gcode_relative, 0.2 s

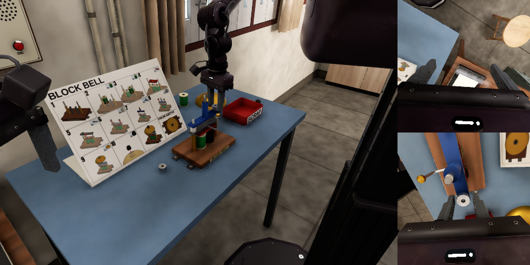R 357 -196 972, 0 0 -100, 84 -53 0, 36. L 450 441 1158, 0 0 -100, 0 100 0, 110. Base. Camera 180 572 1382, 25 -79 -56, -96 -29 0

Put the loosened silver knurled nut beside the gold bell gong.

T1 G91 G1 X0.1 Y-0.4 Z-0.1 A0.0 B0.0 C-24.0 S35.6
T2 G91 G1 X-0.1 Y-0.3 Z0.2
